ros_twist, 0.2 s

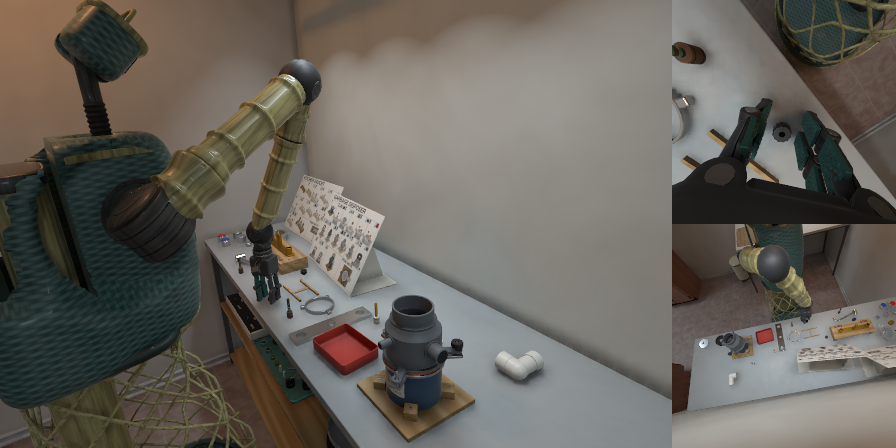R 427 57 33, 0 0 -100, -40 92 0, 42. Base. Camera -88 -1032 667, 57 75 -32, 78 -62 -7

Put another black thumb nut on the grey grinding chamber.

twist: {linear: {x: -0.001, y: -0.002, z: -0.025}, angular: {x: 0.00, y: 0.00, z: 0.00}}
gripper: {position: 0.042}
cmd_vel: {linear: {x: 0.000, y: 0.000}, angular: {z: 0.00}}
